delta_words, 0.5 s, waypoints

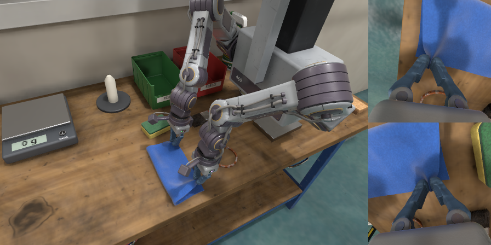R 1 624 556, -12 99 -7, -46 0 89, 3. L 78 624 410, -12 99 -6, -46 0 89, 2. Base. Camera 668, 4 69 72, 100 -5 0

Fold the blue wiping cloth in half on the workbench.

R up 4 away 3 open 42 L right 3 up 4 near 2 open 42
